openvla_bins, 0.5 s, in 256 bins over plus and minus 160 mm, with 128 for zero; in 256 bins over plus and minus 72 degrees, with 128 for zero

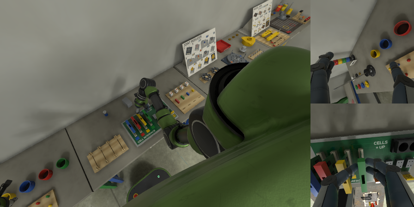R -81 57 953, 9 60 80, 79 -53 31, 15, tips 0 -17 145, 12 15 146, -12 15 147. L -674 389 556, -75 15 64, 60 57 57, 126, tips 0 75 145, 12 -74 147, -12 -74 147. Base. Head -37 57. Camera 927, 0 -54 -84

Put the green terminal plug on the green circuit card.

149 104 112 128 133 135 55 128 125 129 128 132 128 128 133 128 128 128 128 128 128 128 255 128 128 128 128 128 128 128 128 128 128 128 128 128 128
